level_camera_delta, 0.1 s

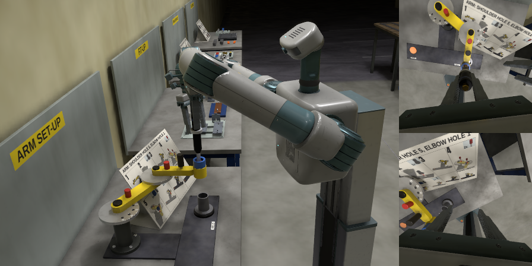R -60 658 1527, 11 99 -11, 70 0 72, 78. L -53 551 1313, 0 100 0, -20 0 98, 32. Base. Camera 985, -3 41 91, 100 7 0

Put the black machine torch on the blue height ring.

R500500500 L500536499500500500486 B500500500
